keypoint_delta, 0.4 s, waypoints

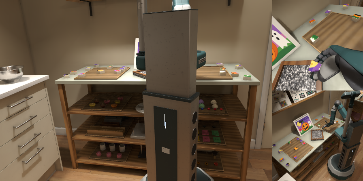R 249 326 1594, -56 60 57, 82 49 29, 35, tips 16 21 125, 21 71 126, 4 71 125. Base. Camera 402, -2 31 95, 100 6 0

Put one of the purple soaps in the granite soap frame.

R430508519491497483462488480t501509499i500494499m500497499
